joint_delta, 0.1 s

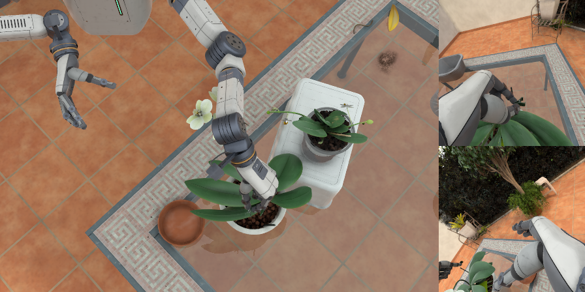R joints 111 34 -103 143 -155 83 8, 422 29 462, 52 81 -27, 82 -56 -10, 96, tips 15 -12 123, 21 106 124, 4 106 125, -13 107 122, -28 104 102. L joints 80 38 -45 51 31 -78 71, 653 400 382, 35 -16 -92, -45 -89 -2, 0, tips 17 -40 124, 16 -56 125, 7 -44 67, -10 -41 60, -22 -40 54. Torso joints 631. Camera 874 323 1379, -35 0 -94, 0 100 0

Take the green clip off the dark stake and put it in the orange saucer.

L505444481534453437576500t501493498i501506498m500500497r500499498l500499499
